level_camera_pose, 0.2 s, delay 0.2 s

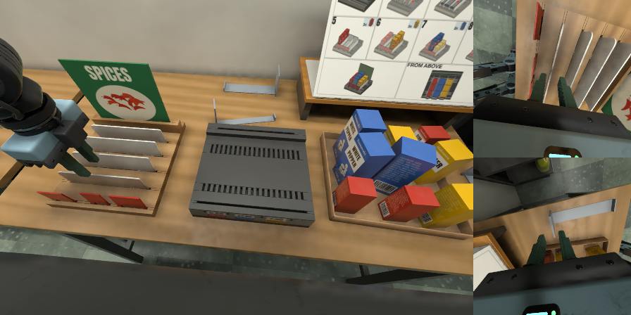R 607 321 266, 0 100 0, -10 0 -100, 26. L -305 341 226, 0 100 0, 9 0 100, 24. Base. Camera 1273, 0 81 58, 100 0 0
R652580317500600500490500400026 L424585306500600500509500600024 B500500500

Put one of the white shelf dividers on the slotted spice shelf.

R652580316 L424588306500600500509500600027
